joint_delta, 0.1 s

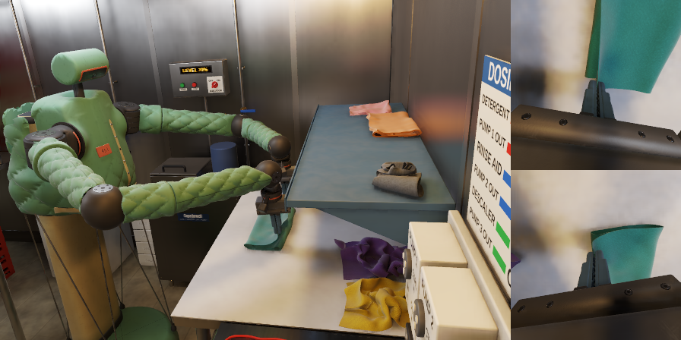R joints 85 37 -90 90 -94 80 -46, 880 -150 972, 6 9 -99, -99 -15 -8, 2. L joints 76 35 -79 95 74 -88 -31, 853 116 971, 12 -4 -99, -99 -3 -11, 2. Torso joints 716. Base. Camera 1226 -1349 1646, -30 89 -34, 95 30 -8

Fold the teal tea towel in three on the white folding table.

R494485498470512510484498 L495491499478510497487499 B500500500
